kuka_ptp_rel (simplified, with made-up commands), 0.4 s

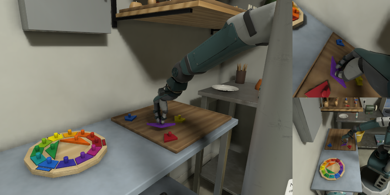R joints -17 -3 123 26 0, 484 147 60, -5 -1 -100, 96 29 -5, 6, tips 16 35 124, 24 55 126, 6 56 126. Torso joints 395. Base. Camera -216 356 367, 94 -20 -28, -20 -98 1

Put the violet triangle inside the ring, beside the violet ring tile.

PTP_REL {A1 -0.03, A2 -0.63, A3 -1.25, A4 1.87, A5 0.02}
GRIP(0.0)
SET_thumb({thumb_x 0.3, thumb_y -0.5, thumb_z 1.0})
